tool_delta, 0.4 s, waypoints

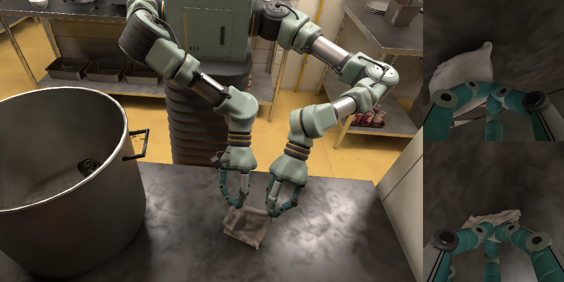R 80 587 378, -2 78 -62, -31 59 75, 1, tips 0 -8 147, 4 6 146, -9 3 147. L 175 588 353, -29 78 -55, 94 11 -33, 0, tips 0 4 147, 8 -7 146, -6 -3 146. Camera 693, 2 70 72, 100 -3 0

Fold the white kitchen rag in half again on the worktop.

R473543485497498500540t500531478i467478466m537480465 L551499485500503500544t500469477i465522467m535519466
